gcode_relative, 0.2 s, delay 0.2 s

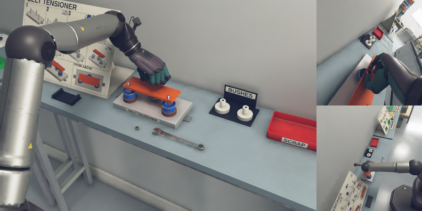R 660 4 961, 0 0 -100, 15 -99 0, 9, tips 18 30 107, 18 64 108, 6 43 74, -10 41 66, -21 39 59. Base. Camera -100 -523 1641, 64 43 -64, 52 -85 -6

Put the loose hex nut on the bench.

G91 G1 X0.0 Y0.0 Z0.0 A0.5 B0.1 C4.8 S0.3
M100 (index) -0.1 -3.9 0.2
